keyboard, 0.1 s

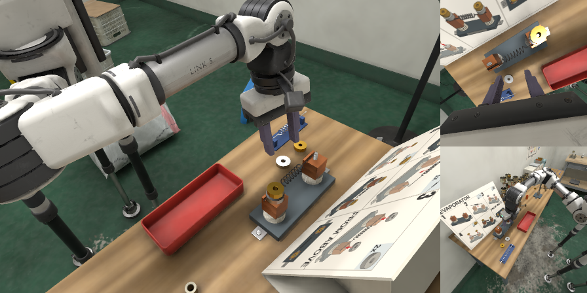R 77 402 411, 13 99 -11, -89 7 -46, 46. Camera 527, -7 70 71, 99 10 0

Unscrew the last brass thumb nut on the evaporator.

> a2 r2 s9 i1 e4
